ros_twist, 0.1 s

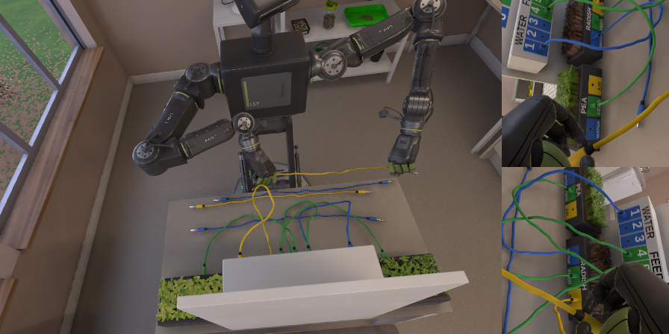R 363 -58 219, 33 -30 -90, 66 75 -1, 1, tips 18 35 106, 19 57 108, 7 45 63, -10 42 56, -22 42 51. L 363 420 200, 35 31 -88, -65 76 0, 2, tips 18 -34 106, 19 -56 108, 7 -45 63, -10 -43 56, -22 -42 51. Base. Camera 829 -44 1035, -56 -4 -83, 7 99 -10

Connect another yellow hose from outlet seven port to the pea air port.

right_twist: {linear: {x: 0.086, y: -0.006, z: 0.087}, angular: {x: 0.16, y: -0.10, z: 0.69}}
right_gripper: {position: 0.000}
right_thumb: {thumb_x: 0.000, thumb_y: 0.000, thumb_z: 0.000}
right_index: {index_x: 0.000, index_y: 0.000, index_z: 0.000}
right_middle: {middle_x: 0.000, middle_y: 0.000, middle_z: 0.000}
right_ring: {ring_x: 0.000, ring_y: 0.000, ring_z: 0.000}
right_little: {little_x: 0.000, little_y: 0.000, little_z: 0.000}
left_twist: {linear: {x: 0.098, y: -0.152, z: 0.010}, angular: {x: -0.01, y: 0.06, z: -0.62}}
left_gripper: {position: 0.000}
left_thumb: {thumb_x: 0.000, thumb_y: 0.000, thumb_z: 0.000}
left_index: {index_x: 0.000, index_y: 0.000, index_z: 0.000}
left_middle: {middle_x: 0.000, middle_y: 0.000, middle_z: 0.000}
left_ring: {ring_x: 0.000, ring_y: 0.000, ring_z: 0.000}
left_little: {little_x: 0.000, little_y: 0.000, little_z: 0.000}
cmd_vel: {linear: {x: 0.000, y: 0.000}, angular: {z: 0.00}}
